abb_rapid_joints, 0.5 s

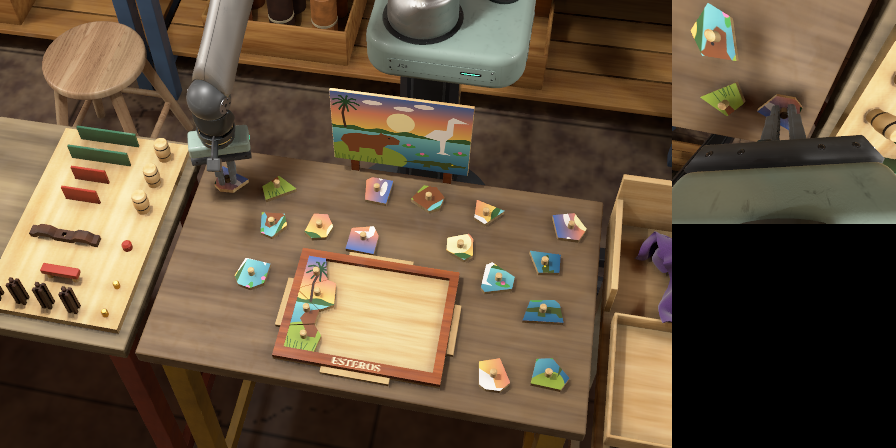R joints 51 44 19 104 -22 36 -39, 455 -308 42, 0 0 -100, 34 -94 0, 11. Torso joints 587. Base. Camera 1502 222 1480, -55 -17 -81, -22 97 -5
MoveAbsJ [50.7,44.0,18.6,103.7,-22.2,35.9,-39.0], vmax, fine, tool0;
g_MoveTo 10.9;
Set_torso [587.4];
Set_base [0.0,0.0,0.0];

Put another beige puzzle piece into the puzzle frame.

MoveAbsJ [44.0,41.2,20.3,104.5,-21.8,38.0,-35.9], vmax, fine, tool0;
g_MoveTo 8.6;
Set_base [0.0,0.2,0.0];
